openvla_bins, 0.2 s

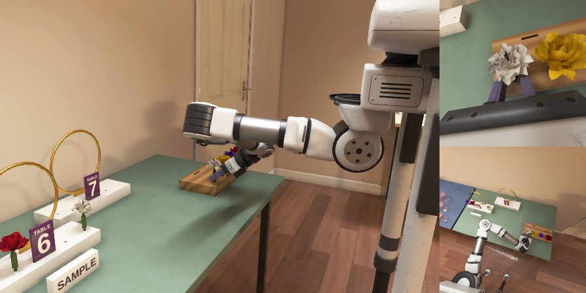R -17 108 1319, -72 49 49, 43 -24 87, 26. Base. Camera 1342, 2 -96 -27

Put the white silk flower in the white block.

127 128 128 128 128 128 59 128 128 128
